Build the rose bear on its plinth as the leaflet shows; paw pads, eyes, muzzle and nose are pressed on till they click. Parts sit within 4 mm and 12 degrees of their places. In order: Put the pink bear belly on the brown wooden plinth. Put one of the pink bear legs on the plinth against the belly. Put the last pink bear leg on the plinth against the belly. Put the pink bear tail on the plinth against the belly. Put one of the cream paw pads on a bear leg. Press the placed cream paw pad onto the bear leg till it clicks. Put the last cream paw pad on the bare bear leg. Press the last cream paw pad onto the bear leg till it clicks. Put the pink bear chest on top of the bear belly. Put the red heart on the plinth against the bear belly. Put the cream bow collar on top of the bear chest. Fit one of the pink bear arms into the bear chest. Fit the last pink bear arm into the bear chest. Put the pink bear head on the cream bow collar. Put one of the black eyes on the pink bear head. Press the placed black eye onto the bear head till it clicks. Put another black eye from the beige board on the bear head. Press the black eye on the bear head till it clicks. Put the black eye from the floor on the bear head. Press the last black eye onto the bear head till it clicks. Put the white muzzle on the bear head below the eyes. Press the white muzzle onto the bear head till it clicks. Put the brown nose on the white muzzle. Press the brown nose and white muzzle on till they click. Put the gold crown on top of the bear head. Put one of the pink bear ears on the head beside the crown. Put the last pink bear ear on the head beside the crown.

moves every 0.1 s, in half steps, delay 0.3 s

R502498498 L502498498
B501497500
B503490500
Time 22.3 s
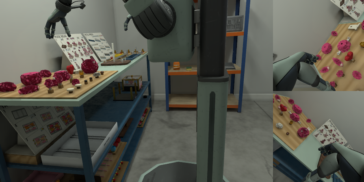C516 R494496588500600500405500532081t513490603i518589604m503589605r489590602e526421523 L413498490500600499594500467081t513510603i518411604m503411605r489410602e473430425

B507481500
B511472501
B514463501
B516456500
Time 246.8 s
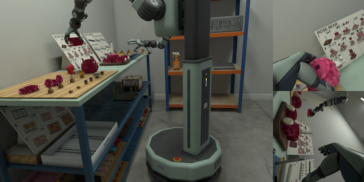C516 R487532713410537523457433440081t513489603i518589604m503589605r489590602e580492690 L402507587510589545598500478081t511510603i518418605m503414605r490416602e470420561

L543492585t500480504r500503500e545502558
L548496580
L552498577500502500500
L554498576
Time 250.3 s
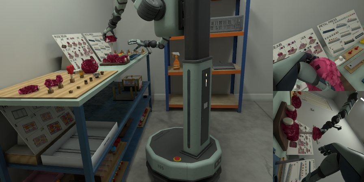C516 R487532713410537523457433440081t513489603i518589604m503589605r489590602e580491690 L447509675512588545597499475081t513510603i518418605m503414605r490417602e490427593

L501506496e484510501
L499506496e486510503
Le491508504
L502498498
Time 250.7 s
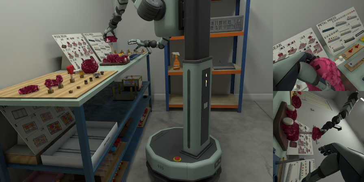C516 R487532713410537523457433440081t513489603i518589604m503590605r489590602e581491690 L448510676512590542597499475081t513510603i518418605m503414605r490417602e491427594

R501498496
Lt500482504r500503500
hold
L500502498500498502500
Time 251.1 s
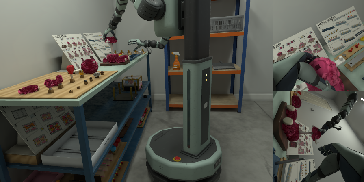C516 R487532713410537523457433440081t513489603i518589604m503590605r489590602e580491690 L448511676512590542597499475081t513510603i518418605m503414605r490417602e489428594

L502506498
L502506498
L502508498
L501510496
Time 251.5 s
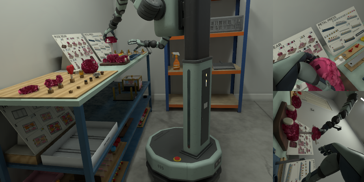C516 R487532713410537523457433440081t513489603i518589604m503589605r489590602e580492690 L448511676511590542597500476081t513510603i518418605m503414605r490417602e489428595

L501514496
L501518496
L501520496
L501524496
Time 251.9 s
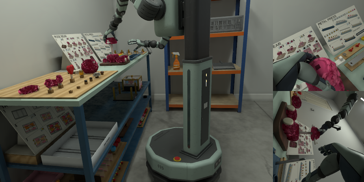C516 R487532713410537523457433440081t513489603i518589604m503590605r489590602e580492690 L448513676511590542597500476081t513510603i518418605m503414605r490417602e489429595

L501526496
L502524498t498483504m501509501r501504501
L502522498e485522505
L501512496
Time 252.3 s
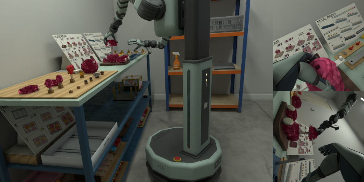C516 R487532713410537523457433440081t513489603i518589604m503589605r489590602e580492690 L448518676511590542597500476081t513510603i518418605m503414605r490417602e488432597

L501502496
hold
hold
L502508498
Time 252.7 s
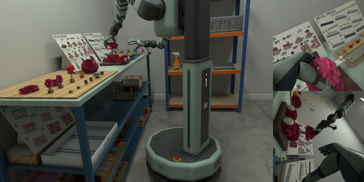C516 R487532713410537523457433440081t513489603i518589604m503590605r489590602e580492690 L448523676511590542597500476081t513510603i518418605m503414605r490416602e486435598

L502518498
L502526498i498511501r500503500
L502528498
L502528498
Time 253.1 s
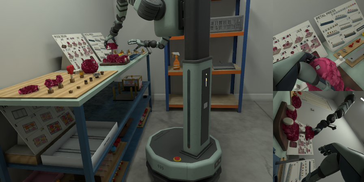C516 R487532713410537523457433440081t513489603i518589604m503589605r489590602e580491690 L448524676511590542597500476081t513510603i518418605m503414605r490416602e486436598

L503526495e487526505
L501520496e482524502
L501516496e484520501
L502510498
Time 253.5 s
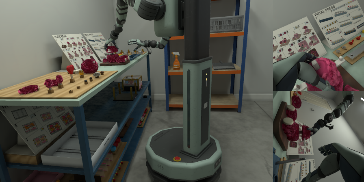C516 R487532713410537523457433440081t513489603i518589604m503589605r489590602e580491690 L448531676511590542597500476081t512510603i517418605m503414605r490416602e485440600

L502508498
hold
L502502498
hold
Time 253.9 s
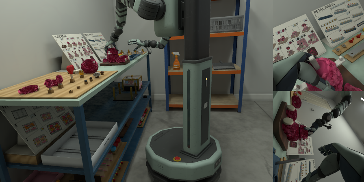C516 R487532713410537523457433440081t513489603i518589604m503589605r489590602e580491690 L448534676511590542597500476081t512510603i517418605m503414605r490416602e482443600

hold
Lt500488503i499508501m501507500
Lt500496501i500503500m500502500r500501500
Lt500501500i500499500m500499500r500499500
hold
Li500499500m500499500r500499500
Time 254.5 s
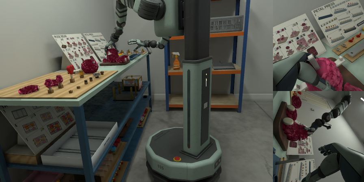C516 R487532713410537523457433440081t513489603i518589604m503589605r489590602e580491690 L448535676511590542597500476081t513510603i517418605m503414605r490416602e482444600

Lt500501499i500499500m500499500r500499500
Lt500503499i500498501m500497500r500497500
Lt500507497i500492498m500493498r500491498
Lt500506497i500491496r500491497
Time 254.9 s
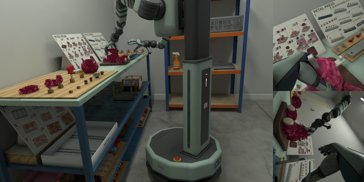C516 R487532713410537523457433440081t513489603i518589604m503589605r489590602e580491690 L448535676511590542597500476081t513511603i518416605m503412605r490415602e482444600

Lt500502498i500493497
Lt500499500r500497499
hold
hold
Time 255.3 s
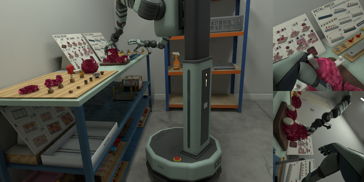C516 R487532713410537523457433440081t513489603i518589604m503590605r489590602e580491690 L448535676511590542597500476081t513518600i518408603m503406603r490407600e482444600

hold
hold
hold
hold
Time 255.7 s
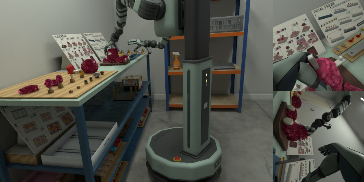C516 R487532713410537523457433440081t513489603i518589604m503589605r489590602e580492690 L448535676511590542597500476081t513516601i518406602m503405603r490405599e482444600

L501492494
L498482490
L497472484
L495464479500502500500
L493450467
L491440457
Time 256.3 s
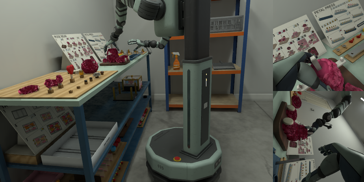C516 R487532713410537523457433440081t513489603i518589604m503589605r489590602e580492690 L448533675511590542597500476081t513516601i518406602m503405603r490405599e482442599

L491432442
L493430430
L492438424498504502500
L487450421495508505500
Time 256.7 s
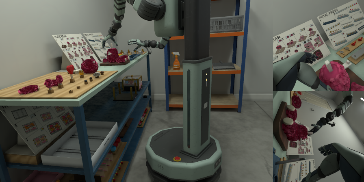C516 R487532713410537523457433440081t513489603i518589604m503589605r489590602e580492690 L446521667511590542597500475081t513516601i518406602m503405603r490405599e481432593

L480464418494514510500
L475476415493520514500
L471486412489524517500
L469494413489528517500
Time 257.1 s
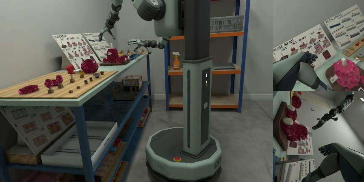C516 R487532713410537523457433440081t513489603i518589604m503590605r489590602e580492690 L444509650510591540596503471081t513516601i518406602m503405603r490405599e481419578

L468496411489528517500
L466498409488528519500
L466500411488528519500
L467500413489528517500
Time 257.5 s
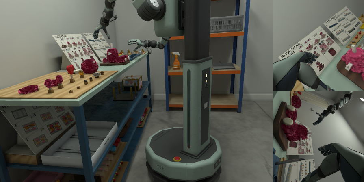C516 R487532713410537523457433440081t513489603i518589604m503589605r489590602e580492690 L438506631505595532587511452081t513516601i518406602m503405603r490405599e478413562

L468498411489528517500
L468498409488528519500
L468498411488528519500
L472498410488530519500
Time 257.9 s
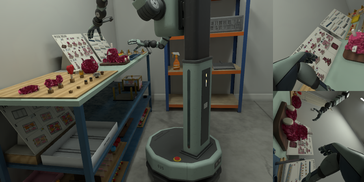C516 R487532713410537523457433440081t513489603i518589604m503590605r489590602e580492690 L430507611497597523573517434081t513516601i518406602m503405603r490405599e474413544

L476500409488528519500e510502461
L480504408490528519500e513492495
L486508407489528517500e508492510
L494512405489526517500e499496515
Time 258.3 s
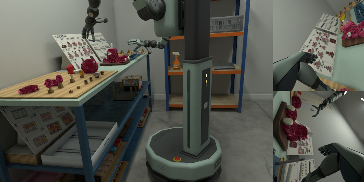C516 R487532713410537523457433440081t513489603i518589604m503589605r489590602e580492690 L423507591488598516554520418081t513516601i518406602m503405603r490405599e474415527

L497514404489524517500e489502517
L501518402489524517500e481510516
L501520403489526517500e470520515
L502520405489526517500e462528512
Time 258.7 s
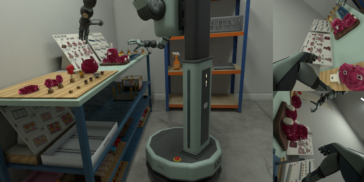C516 R487532713410537523457433440081t513489603i518589604m503590605r489590602e580492690 L420509570477597512533519408081t513516601i518406602m503405603r490405600e476413527

L502520405491524516500e460536505
L504520405491524516500e469536478
L506518405489526517500e480534455
L505518403489526517500
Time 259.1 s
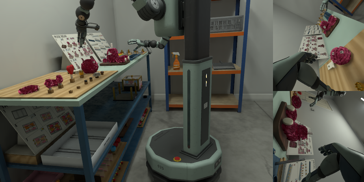C516 R487532713410537523457433440081t513489603i518589604m503590605r489590602e580492690 L420513548467594509512514402081t513516601i518406602m503405603r490405600e471417529

L503520403489524517500e495536438
L501522410491522516500e496538437
L499524431492518512500e494538452
L498524451493512508500
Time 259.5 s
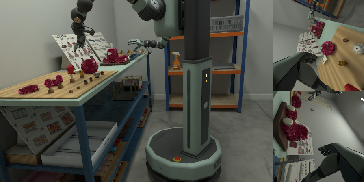C516 R487532713410537523457433440081t513489603i518589604m503590605r489590602e580492690 L420517527457590509491506401081t513516601i518406602m503405603r490405600e466425521

L492524475497506505500
L489524494498502502500
L490520500
L492514502
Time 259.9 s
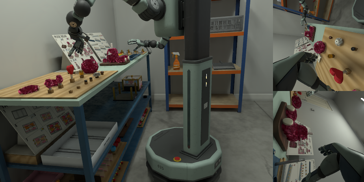C516 R487532713410537523457433440081t513489603i518589604m503590605r489590602e580492690 L419523513451587511479500402081t513516601i518406602m503405603r490405600e465433510

hold
L502502500
hold
hold
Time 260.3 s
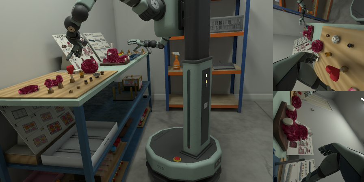C516 R487532713410537523457433440081t513489603i518589604m503589605r489590602e580492690 L417527513451586511478500402081t513516601i518406602m503405603r490405600e464437508

hold
hold
L504496501
L505496503
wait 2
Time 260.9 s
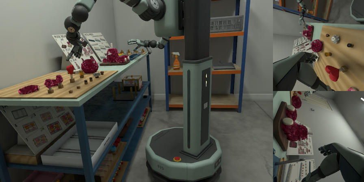C516 R487532713410537523457433440081t513489603i518589604m503590605r489590602e580492690 L417527513451586511479500402081t513516601i518406602m503405603r490405600e463437508

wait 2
Lt500499501i501502501m501501500r500506501
Lt500497502i501503502m501502501r500531500
Lt500495502i502504502m502504501r501556481
Lt500495502i502504502m502504502r502553459
Li501503501r502531460
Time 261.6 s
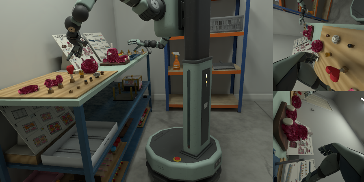C516 R487532713410537523457433440081t513489603i518589604m503589605r489590602e580492690 L417527513451586511479500402081t513516601i518406602m503405603r490406600e463437508

hold
hold
Lm500501500r500500495
L500502502t500497501i500507501m500504500
